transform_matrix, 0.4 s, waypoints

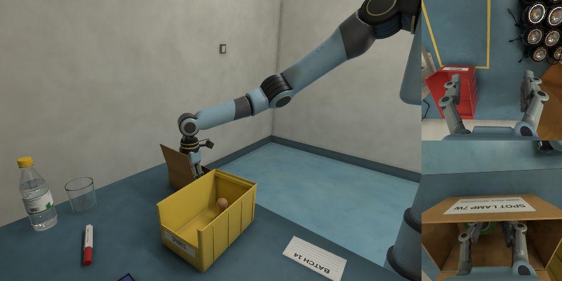R 408 -649 13, 0 0 -100, 0 100 0, 32. L 615 241 214, 0 0 -100, 0 100 0, 104. Camera 879 -57 473, -65 -67 -36, -71 70 -2
right matrix: -1.000 0.000 0.000 0.408 0.000 1.000 0.000 -0.649 0.000 0.000 -1.000 0.013; gripper: 0.032
left matrix: -1.000 0.001 0.000 0.615 0.001 1.000 0.001 0.241 0.000 0.001 -1.000 0.214; gripper: 0.104

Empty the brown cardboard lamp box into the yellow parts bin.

right matrix: -1.000 0.001 -0.001 0.408 0.001 1.000 -0.001 -0.649 0.001 -0.001 -1.000 0.014; gripper: 0.009
left matrix: -1.000 0.001 0.000 0.615 0.001 1.000 0.000 0.241 0.000 0.000 -1.000 0.214
